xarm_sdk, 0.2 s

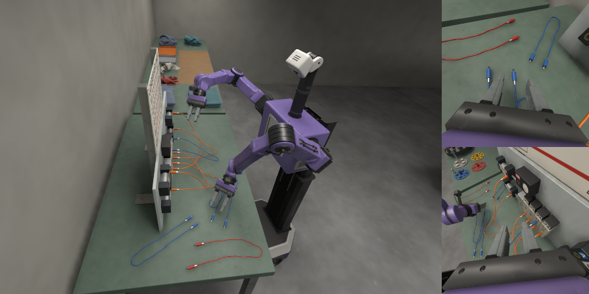R 525 -200 303, 43 61 -67, 82 -57 0, 28. L 501 189 53, 56 49 -67, 65 -76 0, 46. Base. Camera 771 780 954, -31 -71 -64, -94 33 8
right.set_servo_cartesian([525.4, -199.5, 302.6, 179.6, -48.1, 55.5])
right.set_gripper_position(258)
left.set_servo_cartesian([500.6, 189.1, 52.6, 179.9, -48.2, 40.9])
left.set_gripper_position(420)
base.move(0.0, 0.0, 0.0)

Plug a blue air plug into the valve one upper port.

right.set_servo_cartesian([525.5, -199.6, 302.4, 179.6, -48.0, 55.4])
left.set_servo_cartesian([514.0, 202.6, 35.5, 180.0, -48.2, 41.2])
left.set_gripper_position(284)
base.move(-0.1, 0.0, 0.0)
